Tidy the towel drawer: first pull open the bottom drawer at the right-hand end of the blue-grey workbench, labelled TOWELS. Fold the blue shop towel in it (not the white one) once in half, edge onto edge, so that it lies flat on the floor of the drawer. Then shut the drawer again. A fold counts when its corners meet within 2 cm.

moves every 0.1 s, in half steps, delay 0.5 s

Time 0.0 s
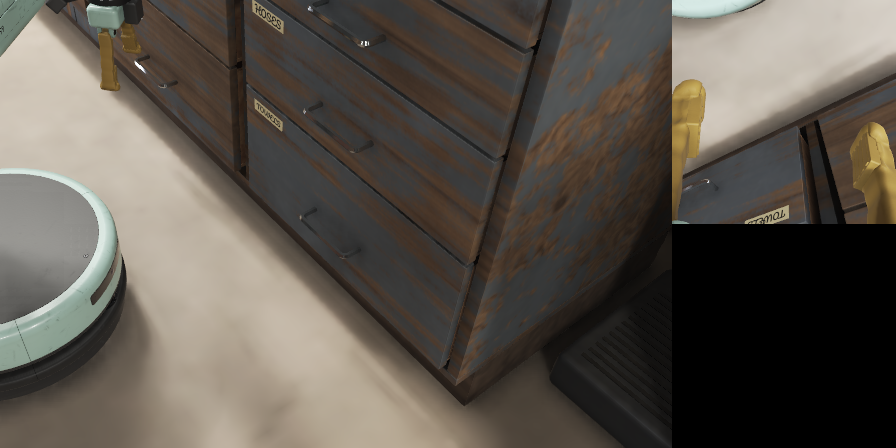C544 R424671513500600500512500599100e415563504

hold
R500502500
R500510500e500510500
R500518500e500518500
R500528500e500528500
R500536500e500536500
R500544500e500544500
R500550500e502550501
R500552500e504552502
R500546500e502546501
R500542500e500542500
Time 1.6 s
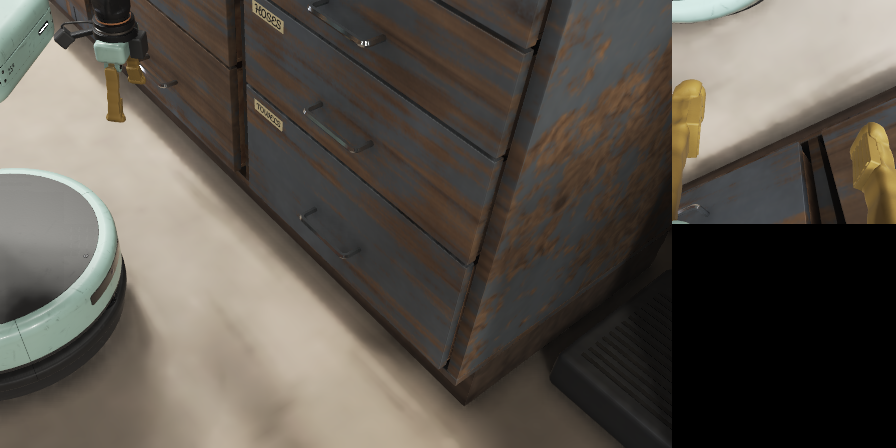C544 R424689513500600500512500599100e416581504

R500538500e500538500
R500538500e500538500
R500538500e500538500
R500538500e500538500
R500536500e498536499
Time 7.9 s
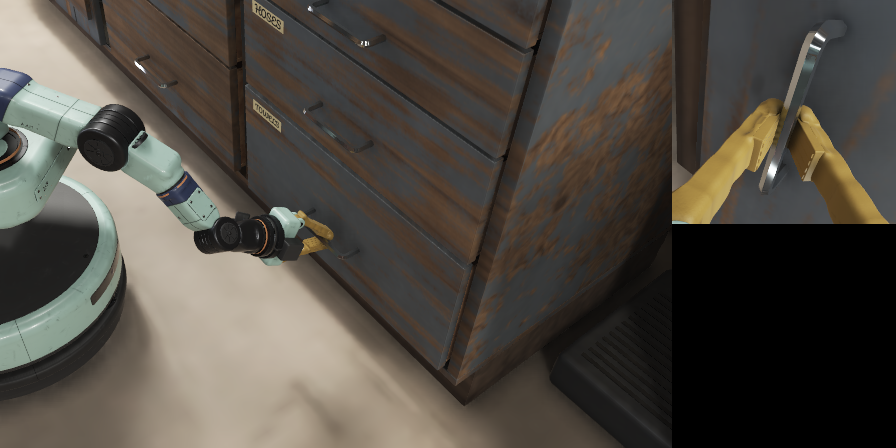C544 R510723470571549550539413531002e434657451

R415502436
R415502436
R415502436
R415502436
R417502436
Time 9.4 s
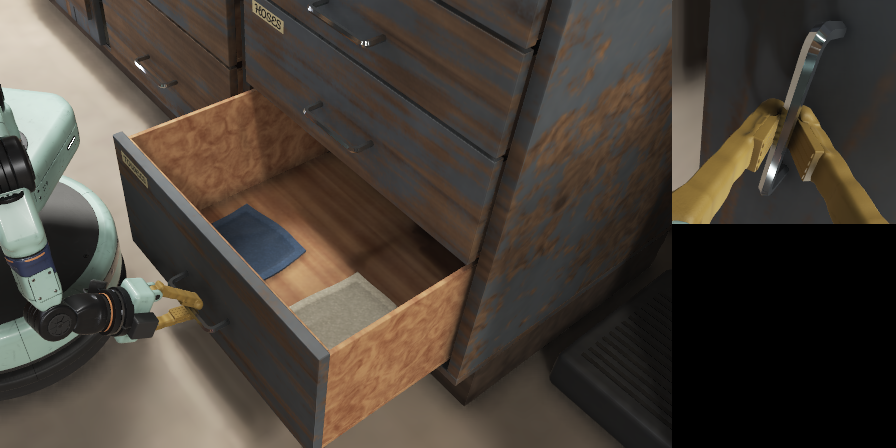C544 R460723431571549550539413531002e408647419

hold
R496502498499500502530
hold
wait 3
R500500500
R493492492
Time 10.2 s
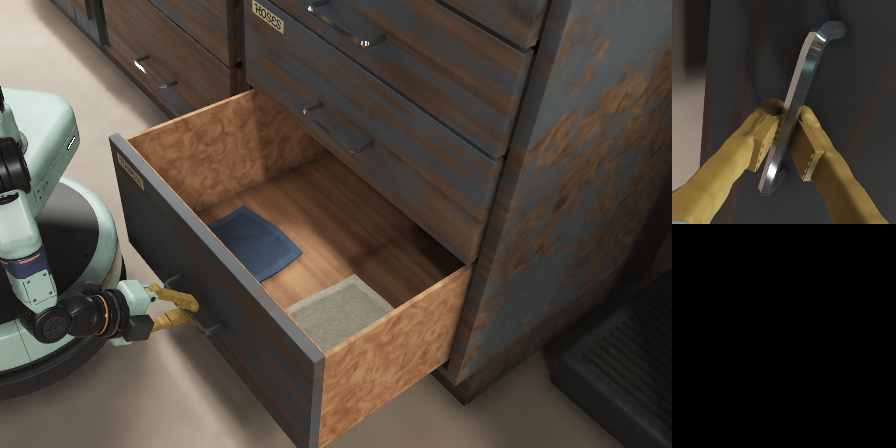C544 R459723430571550550539413531005e408647419

R477480479
R474456471499506502500
R484428471500518504500
R501410478502528510500
R512406488501532512500
R518410493498534510500
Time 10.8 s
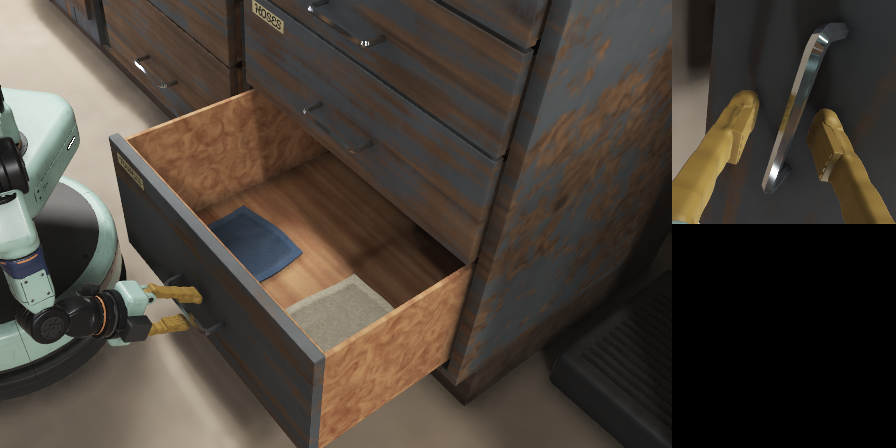C544 R458722429571550550539413531036e406645418

R520414494494536508500
R524414500490536507500
R528410510488534503500
R536414527486532502500
R544424544486530502500
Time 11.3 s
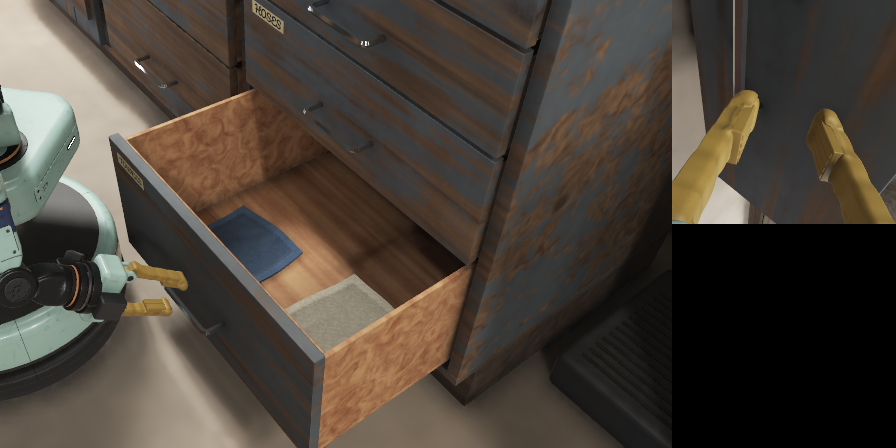C544 R456702423576556535551417522036e401621426

R545442557491528505500
R543462565497526507500
R540486566503524512500
R535508564510524517500
R530526555513524521500
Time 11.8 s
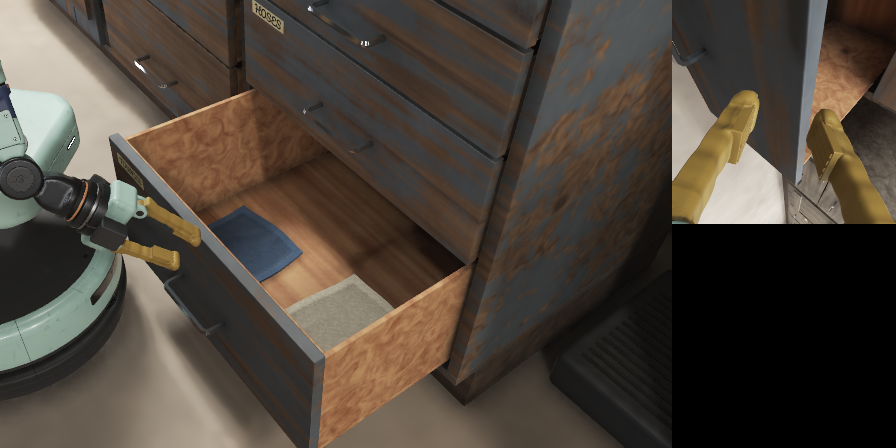C544 R464679426578562503561422513036e397601451

R524540550514524524500
R517548540514524524500
R513554534514524524500
R511560529515524524503
R509564528515524524500
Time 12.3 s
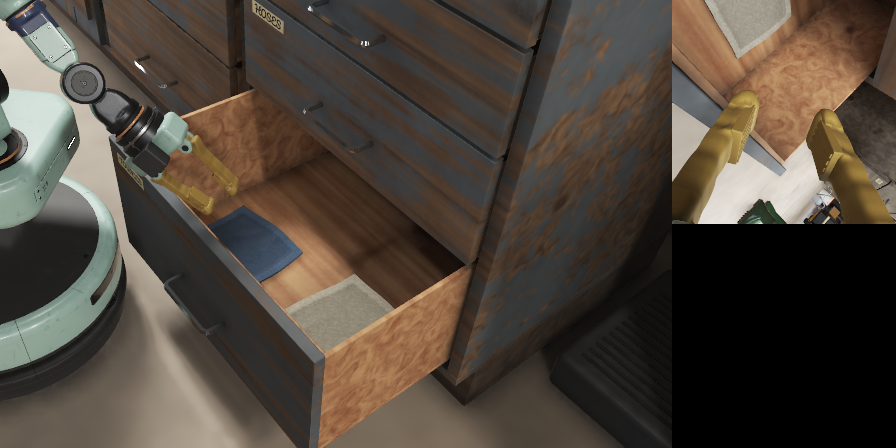C544 R474674442569571486571430496036e398599463

R507566527515524524500
R506566525515524524500
R506566525516524523500
R508568526517522521500
R508570526520524520500
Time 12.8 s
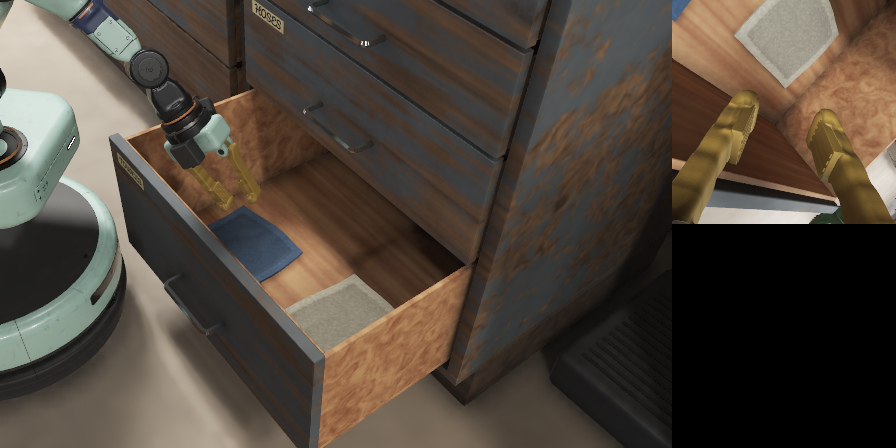C544 R478688452547586482581450471036e412606465

R509574528521524521500
R510578531522522519500
R512582532524522515500
R511576529521518512500
R510560522516512507500
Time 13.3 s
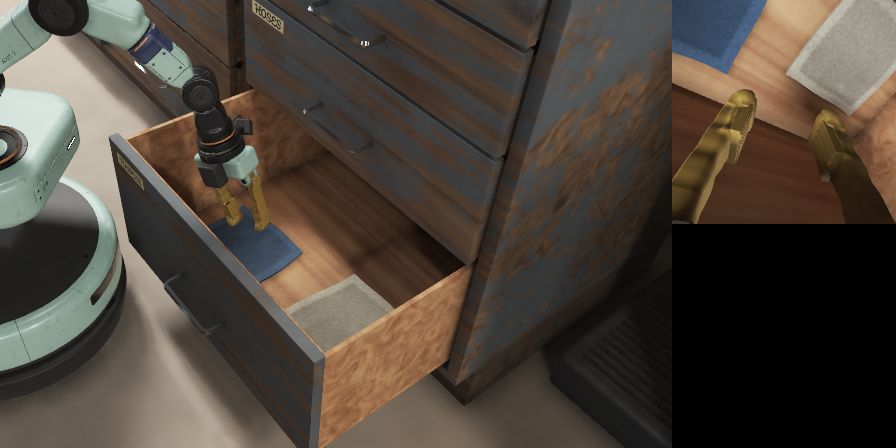C544 R480706459524596488581473447039e427620467

R507536514512506503500
R504514506
hold
hold
R501500498
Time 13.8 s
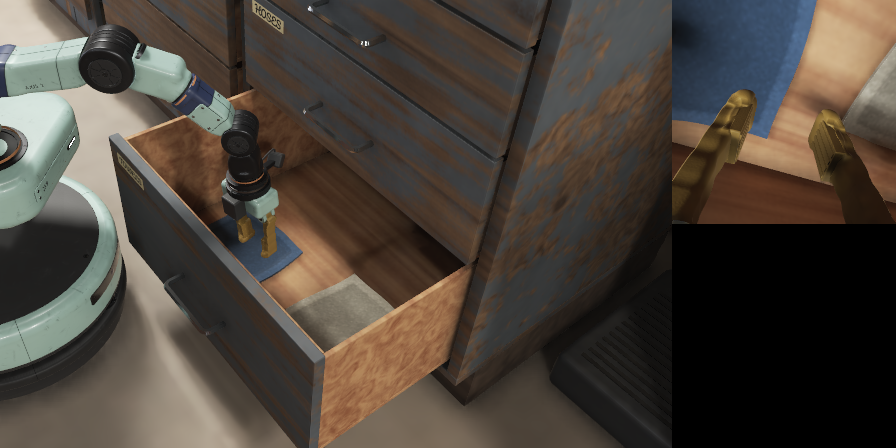C544 R483726467508600504571497430039e436642466

hold
R502510501
R501530503497500501500
R500546504497500503500
R502552505497500503500
R503546503
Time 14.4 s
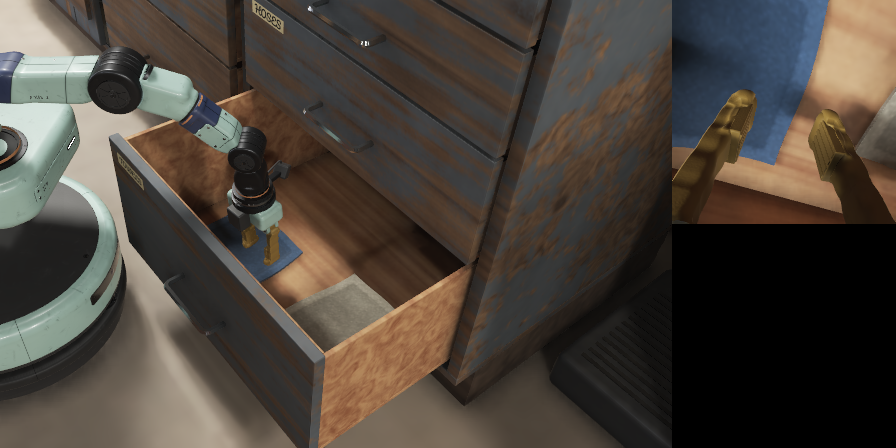C544 R484730468507599507570500429039e436644465

R501534503
R500520500500502500492
hold
R500506500500500500490
R500508500
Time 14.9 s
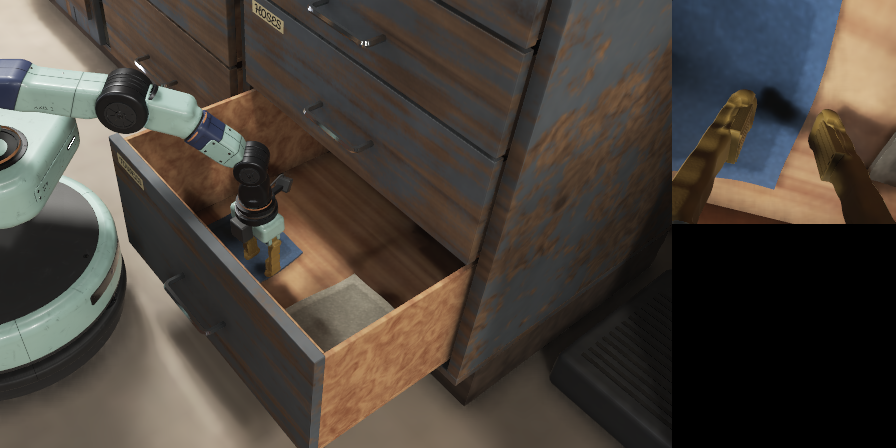C544 R484740469505600505570500429039e437656467

hold
R501508498498500499490
R501510498498500499490
R501510498498500499490
R501510498500500500490
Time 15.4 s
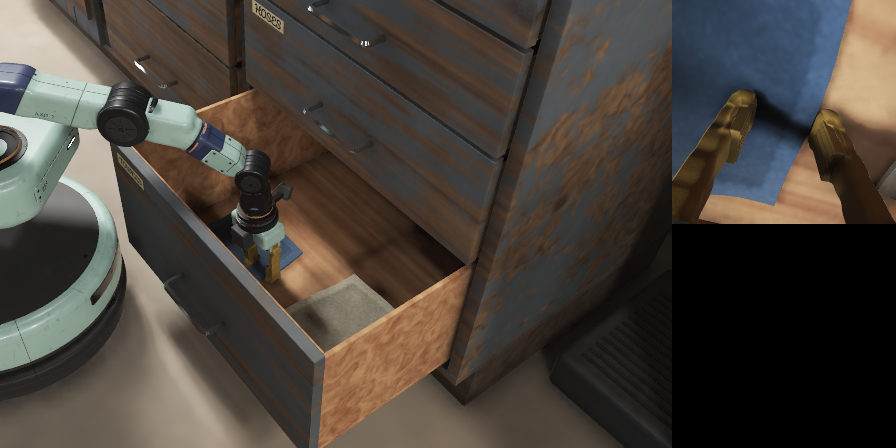C544 R484742469505600505570501428033e436659467

R501506498500500500493
R500504500498500499495
hold
R500502500
R500500500
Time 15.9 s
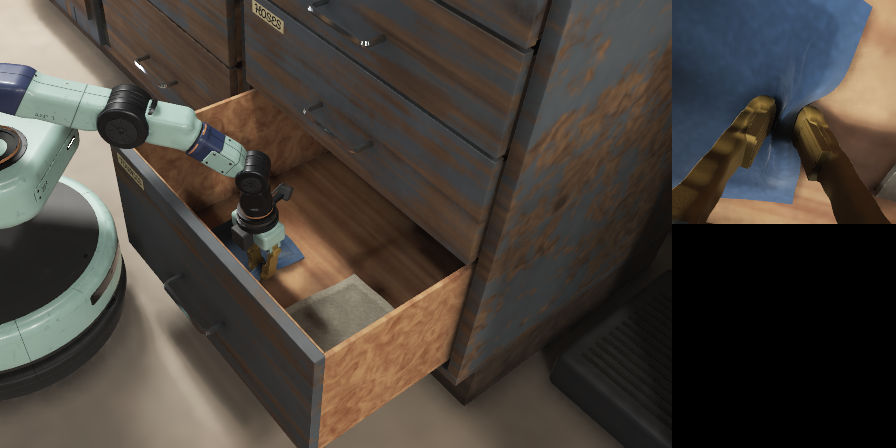C544 R484743469504600505570501428010e436661467

R499490502
R493472506501500498490
R488458512
R484452517
R479454521
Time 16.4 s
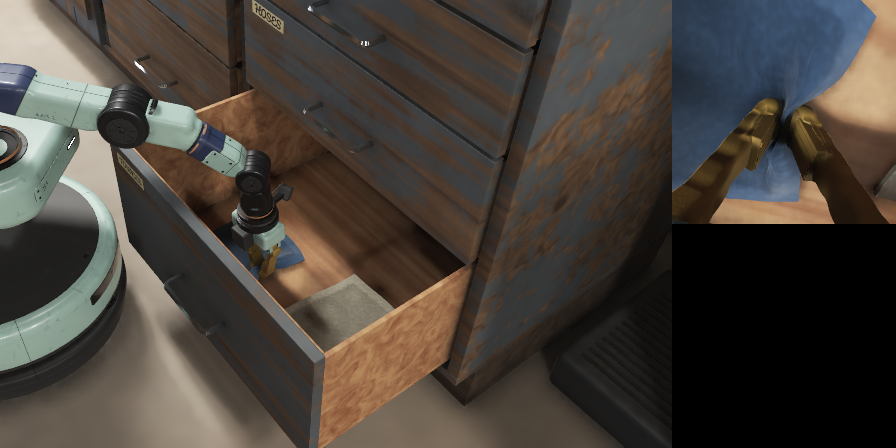C544 R484743469505600504570500428005e436660467

R474458523
R473464525
R476470524
R483480519
R491490509
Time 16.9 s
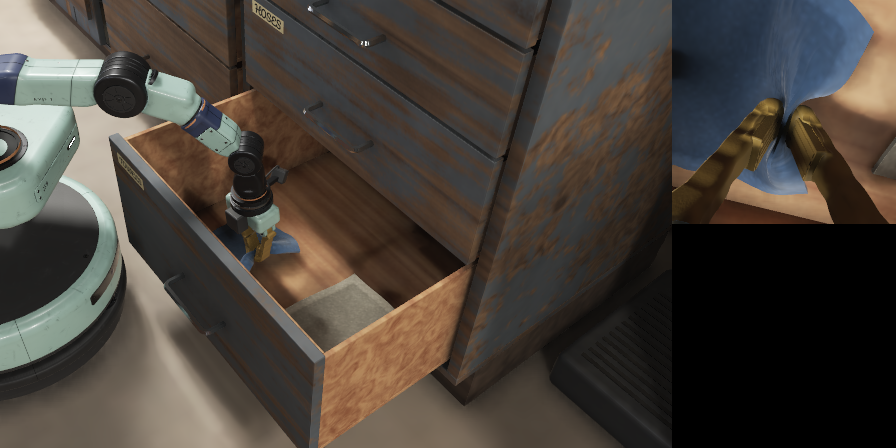C544 R481733473506600505570499428004e436644469

hold
hold
hold
hold
R492514507
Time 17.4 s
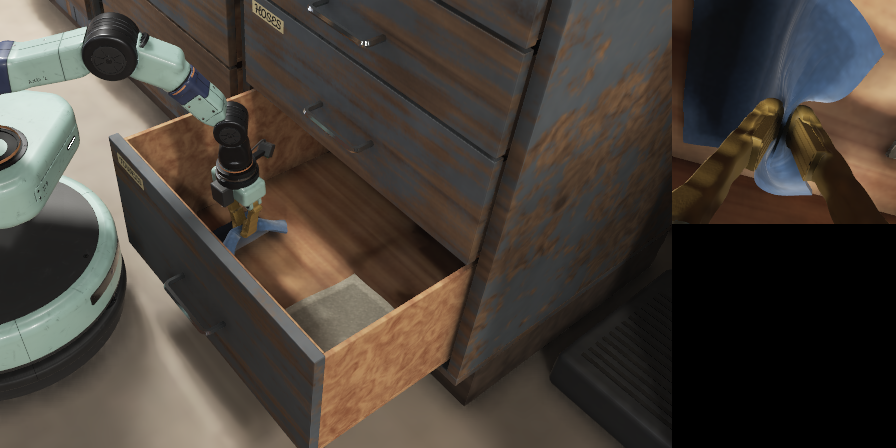C544 R476726478506600505570499428004e434634472

R485526515
R480534520
R479534521
R477536522
R478534521
R483528519
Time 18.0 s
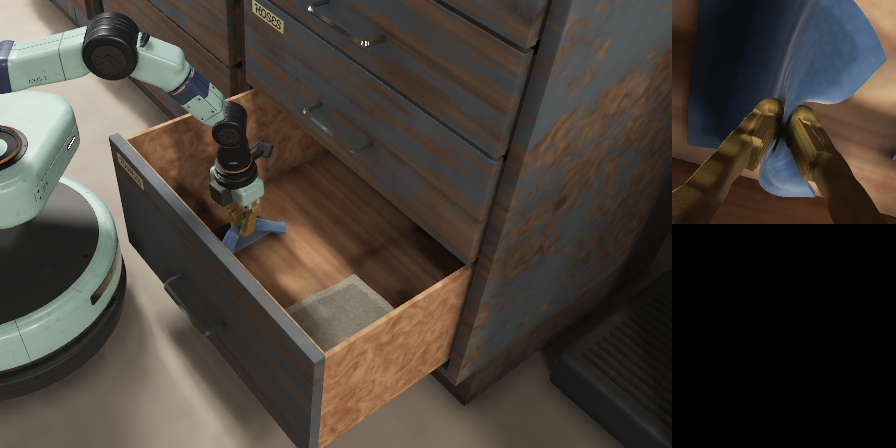C544 R474729479505600505570500428004e434635473

R487522514500498500520
R492512507
hold
hold
hold
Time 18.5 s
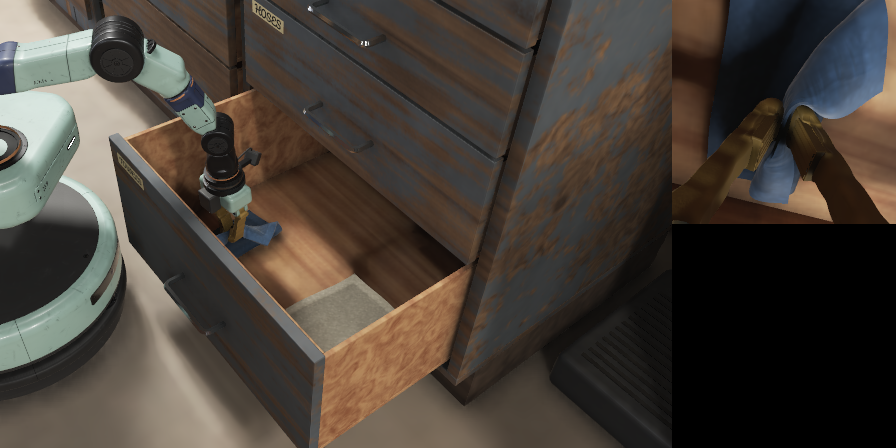C544 R469738485505600505570500428004e434639477

hold
R500496500
R500480500
R500464500
R502450501
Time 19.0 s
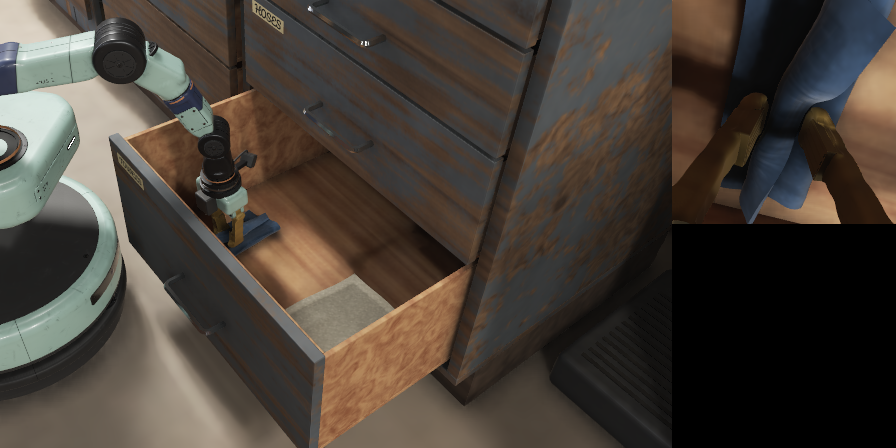C544 R468739486505600505570499429024e434640477

R503442499
R509436495
R517432490
R526430485
R532434483
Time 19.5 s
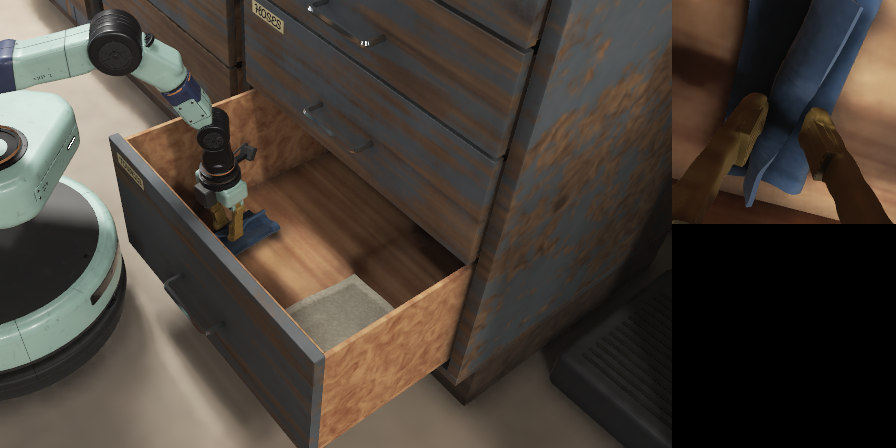C544 R468733486506600505570499429024e433634477

R526450485
R517468490
R509484495
hold
hold
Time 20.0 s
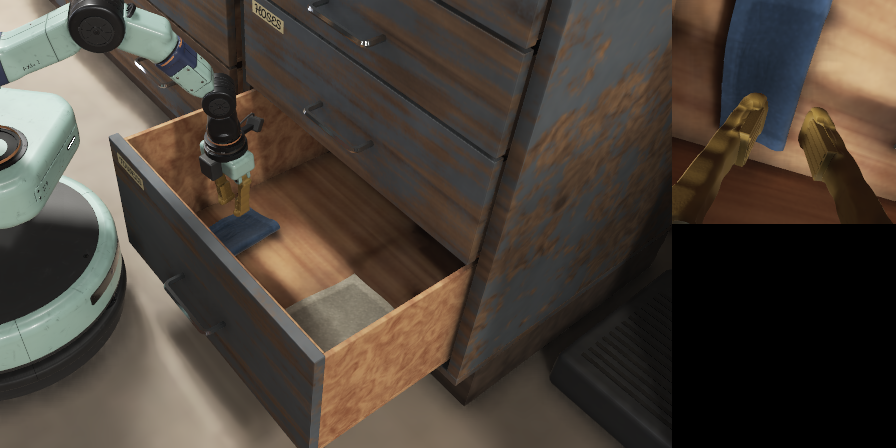C544 R473715483506600505570499429024e429625474

hold
R498488490504502495500
R495474478510502491500
R490456465515504485500
R488442453521504479500
R485430445525504474500
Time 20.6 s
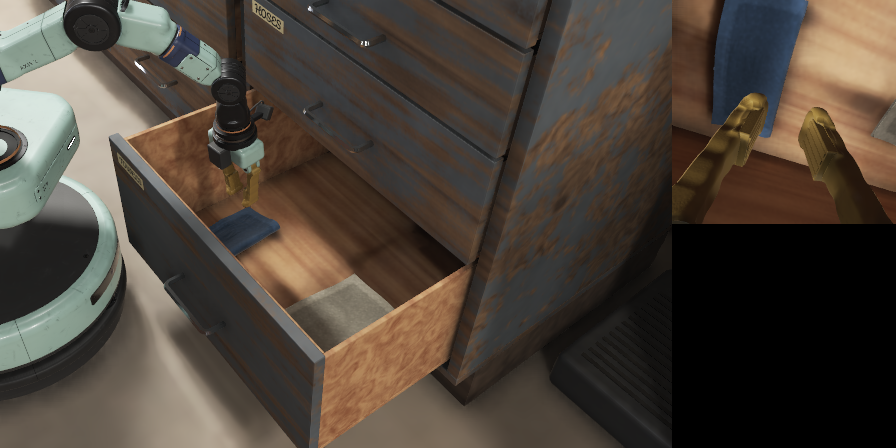C544 R475710482505600505570500429024e429624474

R485426441526506472500
R484428438526506472500
R482432437526504472497
R478442437527504473500
R474452436527504473495
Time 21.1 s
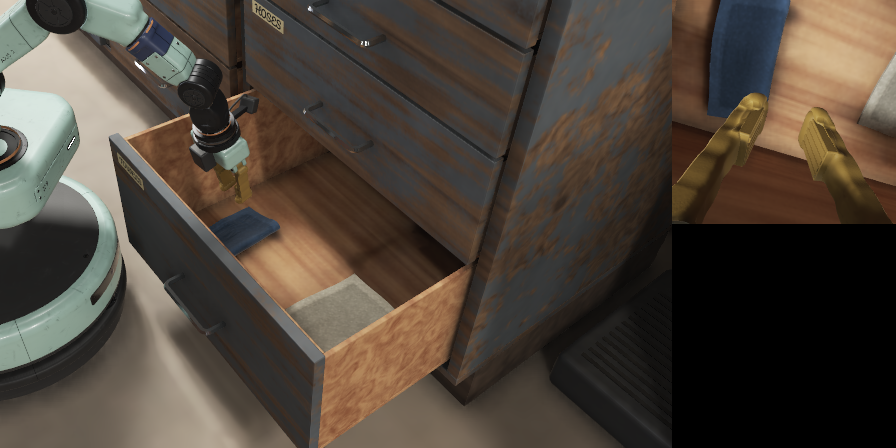C544 R472698472521596520568500427024e419611464

R471466432527504473500
R467476431526506472497
R464490429526506470500
R463502431526504470500
R468522433528504471500
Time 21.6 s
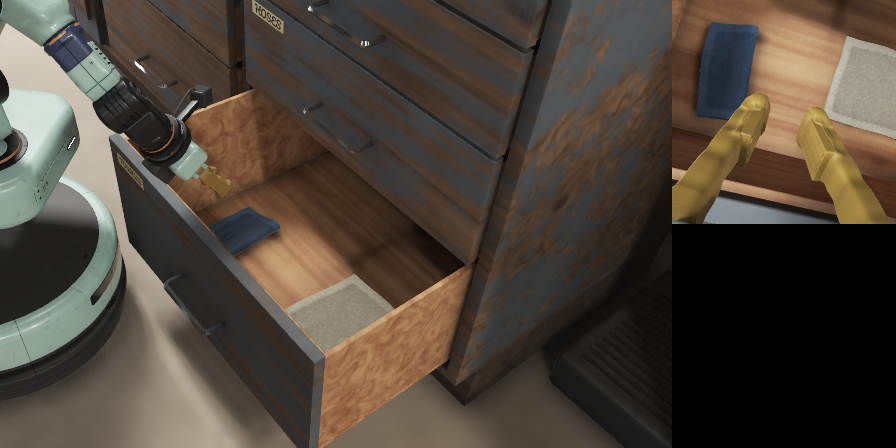C544 R467681455546579540564501424019e405604453

R478540442527504473500
R496562461524504476500
R511574481519504482497
R525556503511502490500
R535526520504502495500
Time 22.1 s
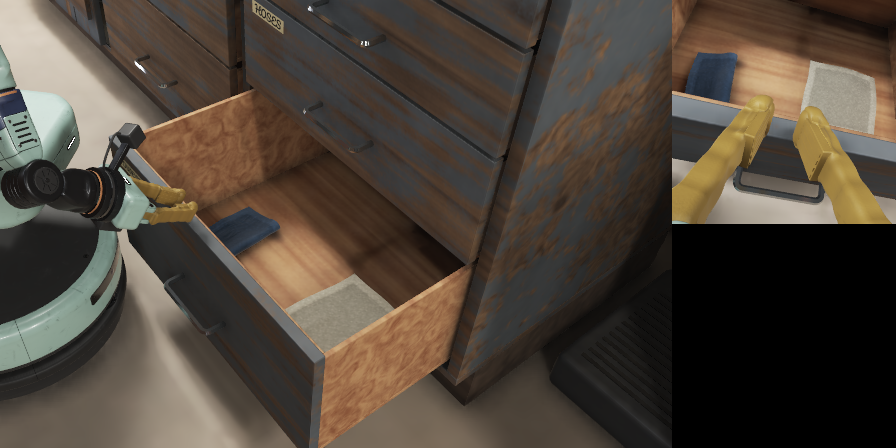C544 R458680437566553553561503421016e401611435

R546508534
R557502545
R575502558
R586502567
R591502571
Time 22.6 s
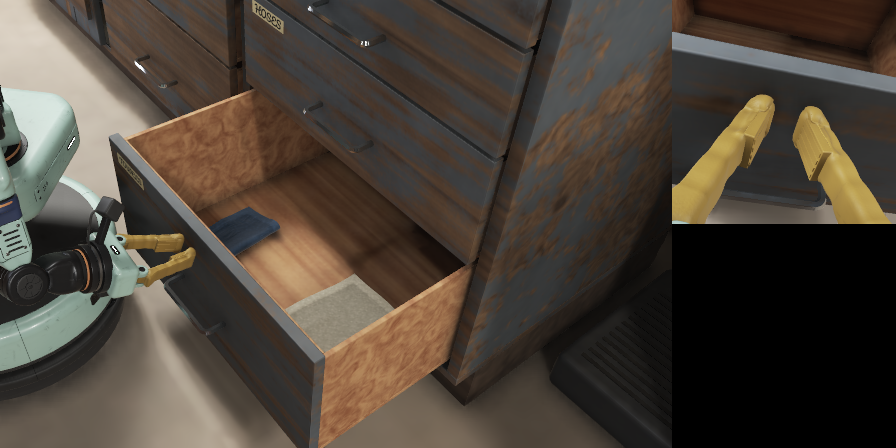C544 R461693433574534558560506420013e405629423

R589502570
R586500567
R586500567
R586500567
R583500564
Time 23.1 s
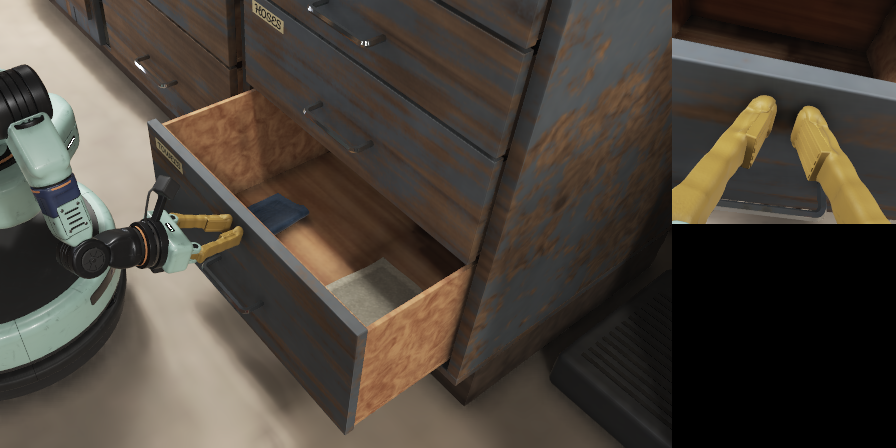C544 R480693448574534558560506420013e418629432

R569500553
R554500542
R541500531
R534500526
R530500522
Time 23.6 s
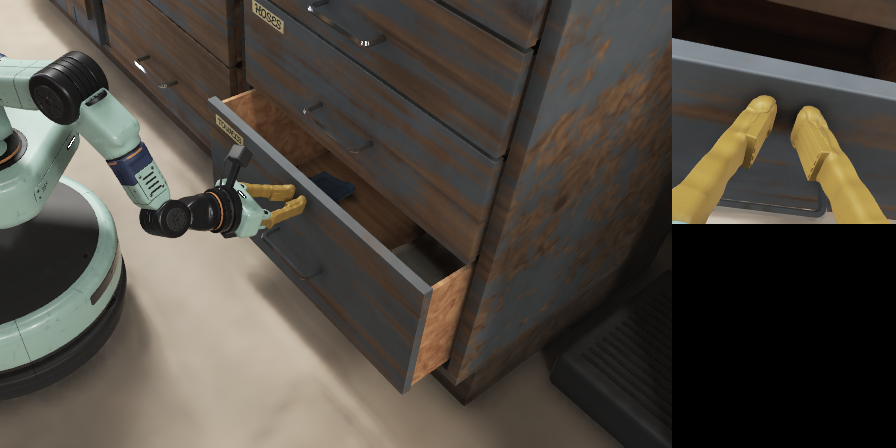C544 R502693465574535558560506420013e429634445

R525500518
R515500511
hold
R507500503
hold
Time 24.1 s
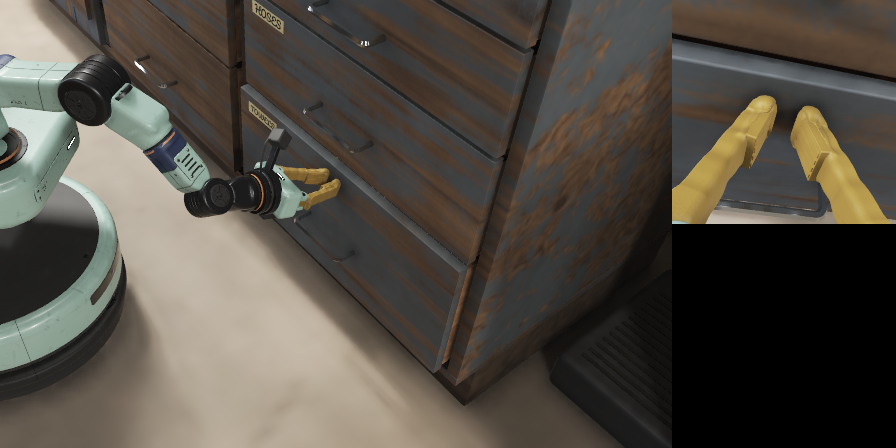C544 R513693474574534558560506420013e433639451

hold
R494500493500500500504
R480498482500502500531
R463494470
R455488463500500500540
R447484457500500500540
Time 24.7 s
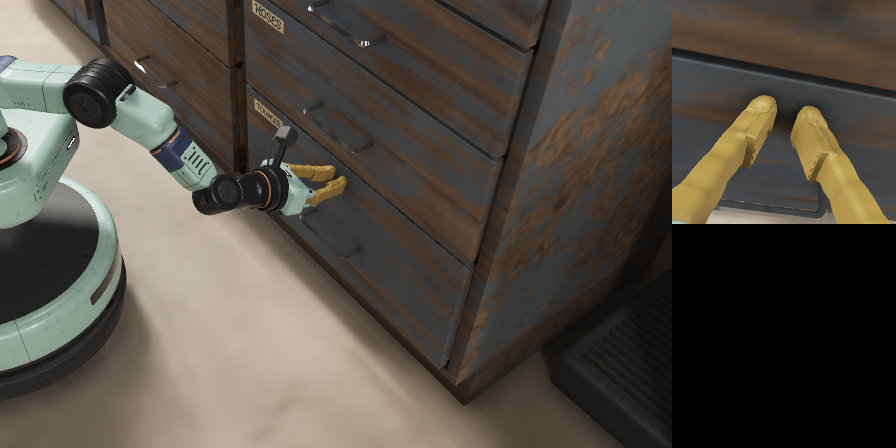C544 R514693475574534558560506420013e433640452

R443480455500500500540
R455482464500500500529
R470490478
R484496491
R495498496500498500500
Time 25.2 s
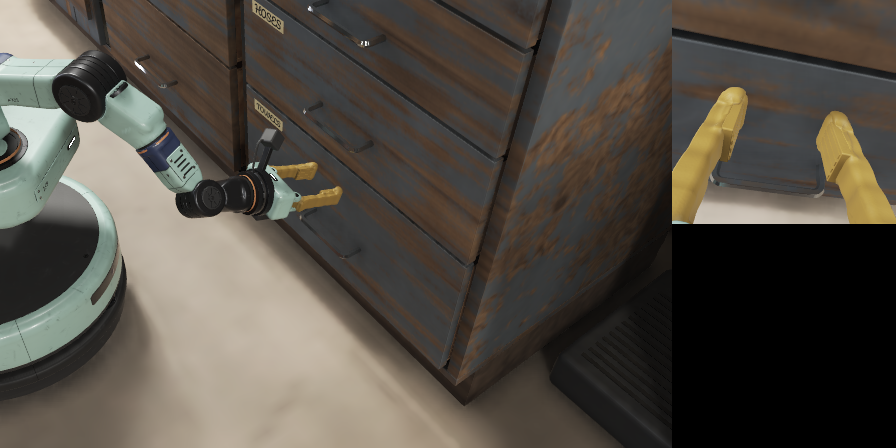C544 R507691469574534558559506420061e429633447

R498500499
hold
hold
hold
hold
